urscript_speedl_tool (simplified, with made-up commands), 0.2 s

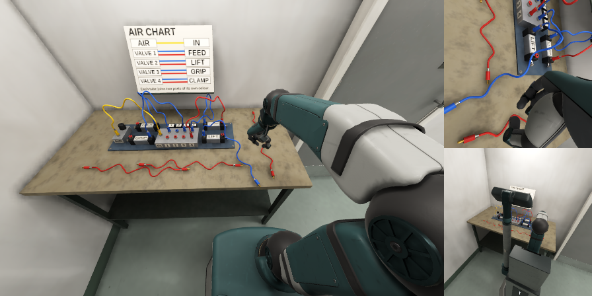R 164 456 410, 42 90 -11, -59 36 72, 8, tips 18 31 107, 18 63 108, 6 43 74. Base. Head 0 49. Camera 1473, 0 75 66, 100 0 0

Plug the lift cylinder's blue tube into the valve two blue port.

speedl(in_tool([0.035, 0.002, 0.048, 0.36, -0.09, -0.89]), a=5)
rq_move(215)
set_thumb([-0.005, -0.029, 0.005])
set_index([-0.005, 0.026, -0.001])
set_middle([0.000, 0.000, 0.000])
set_base([0.000, 0.000, 0.00])
set_head([0.00, 0.00])
